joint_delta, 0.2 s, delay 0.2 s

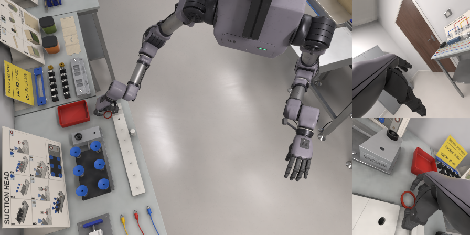R joints -17 37 83 5 -59 79, 314 -599 4, -6 9 -99, 36 -93 -11, 32, tips 15 14 111, 24 79 112, 5 44 74, -11 40 66, -27 38 59. L joints -30 12 134 -2 -37 14, 399 300 221, 50 0 -87, -87 0 -50, 96, tips 15 12 123, 26 -105 124, 5 -106 125, -16 -106 122, -40 -102 103. Torso joints 617. Base. Camera 929 -8 1306, -48 -16 -87, -33 94 1

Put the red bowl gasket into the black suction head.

R506489486489509498499t500500500i500500500m500500500r500500500l500500501 L499505500499500505500 B500500500
